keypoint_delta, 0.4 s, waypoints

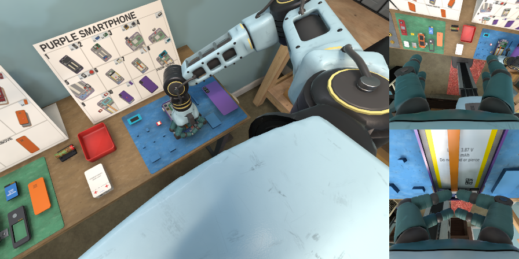R -16 598 277, 16 96 -25, 84 0 54, 5, tips 19 -11 109, 19 11 109, -19 9 108, -19 -8 108. L -428 143 169, 0 100 0, 76 0 65, 112, tips 19 66 131, 19 -66 131, -19 -66 131, -19 66 131. Base. Head -40 64. Camera 1460, 0 90 44, 100 0 0

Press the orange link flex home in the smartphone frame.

R500494502491501499500501501t500499500i500501500m500502500r500498500 L500500500500500500500500500 B500500500 E500500
